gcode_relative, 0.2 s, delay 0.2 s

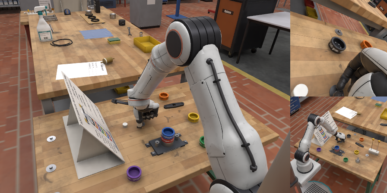R 694 3 2, 0 0 -100, 82 -58 0, 0, tips 25 52 154, 26 80 156, 9 61 99, -14 57 89, -30 57 80. Base. Camera -100 295 725, 78 -30 -55, -34 -94 3

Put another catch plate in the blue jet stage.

G91 G1 X0.2 Y-0.1 Z2.5 A0.0 B0.0 C0.0 S0.3
M100 (index) -0.7 -1.4 0.1
M100 (middle) 0.1 1.2 -3.6
M100 (ring) 0.1 0.2 -2.6
M100 (little) -0.7 0.8 -2.4
